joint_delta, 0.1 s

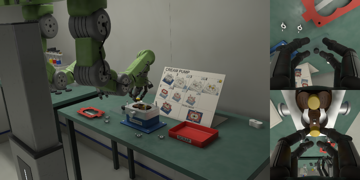R joints -19 -7 55 59 158 123 -19, 492 35 1003, 0 37 -93, -100 1 0, 19, tips 18 -17 147, 18 18 146, -18 11 144, -18 -11 144. L joints 19 -33 66 75 148 122 -3, 444 280 982, 20 -11 -97, 55 84 2, 28, tips 19 24 146, 18 -20 145, -18 -20 145, -18 20 145. Torso joints 845. Base. Camera -458 -998 1465, 65 71 -29, 72 -69 -7

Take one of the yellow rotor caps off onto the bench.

R501499501500499502498485t500505499i500493498m500501501r500499500 L502499499503504500505507t500502501i500494502m500494502r500506502 B500500500
